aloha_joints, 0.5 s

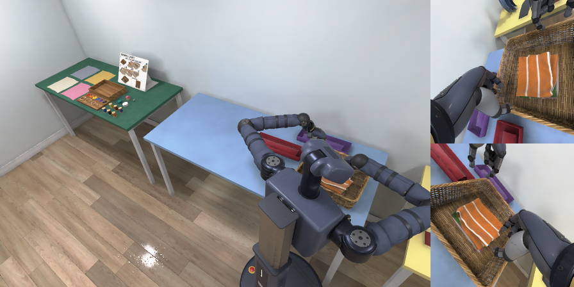R joints 95 18 -91 111 63 -68 60, 462 81 207, 1 -1 -100, 77 64 0, 26, tips 15 19 124, 15 75 125, 7 44 74, -10 40 66, -21 39 59. L joints 88 78 -83 115 89 -58 3, 495 304 206, -1 1 -100, -83 56 1, 26, tips 15 -19 125, 15 -75 126, 6 -44 75, -10 -40 66, -22 -39 60. Torso joints 679. Base. Camera -512 -366 1336, 33 65 -69, 84 -54 -10
[1.533, 1.356, -1.452, 2.002, 1.558, -1.015, 0.058, 0.27, 0.015, -0.019, 0.125, 0.015, -0.075, 0.126, 0.006, -0.044, 0.075, -0.010, -0.040, 0.066, -0.022, -0.039, 0.060, 1.664, 0.311, -1.594, 1.944, 1.100, -1.188, 1.049, 0.27, 0.015, 0.019, 0.124, 0.015, 0.075, 0.125, 0.007, 0.044, 0.074, -0.010, 0.040, 0.066, -0.021, 0.039, 0.059, 0.679, 0.000, 0.000, 0.000]

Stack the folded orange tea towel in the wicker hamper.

[1.533, 1.391, -1.451, 2.046, 1.498, -1.014, 0.170, 0.27, 0.015, -0.018, 0.125, 0.015, -0.075, 0.126, 0.006, -0.044, 0.075, -0.010, -0.040, 0.066, -0.021, -0.039, 0.060, 1.681, 0.368, -1.611, 1.987, 1.058, -1.261, 1.221, 0.27, 0.015, 0.019, 0.124, 0.015, 0.075, 0.125, 0.007, 0.044, 0.074, -0.010, 0.040, 0.066, -0.021, 0.039, 0.059, 0.679, 0.000, 0.000, 0.000]
